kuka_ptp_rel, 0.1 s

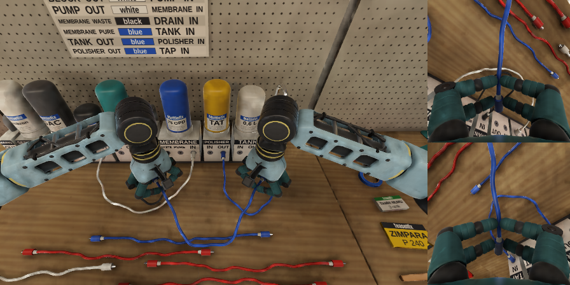R joints 72 40 -72 114 79 -101 19, 420 -125 123, 1 0 -100, 62 79 0, 1, tips 19 -8 109, 19 9 109, -19 14 108, -19 -13 108. L joints 69 44 -69 116 78 -103 17, 416 136 124, 2 2 -100, -62 79 1, 2, tips 19 8 109, 19 -9 109, -19 -13 108, -19 13 108. Torso joints 706. Base. Head 0 45. Camera 134 -8 569, 71 0 -71, 0 -100 -1

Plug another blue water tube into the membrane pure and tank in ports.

R: PTP_REL {A1 -0.17, A2 0.68, A3 0.15, A4 0.35, A5 0.08, A6 0.23, A7 -0.32}
R: GRIP(0.0)
L: PTP_REL {A1 0.19, A2 -0.63, A3 -0.15, A4 -0.15, A5 -0.08, A6 -0.28, A7 0.45}
L: GRIP(0.0)
SET_base({forward 0.1, left 0.6, turn_left 0.01})
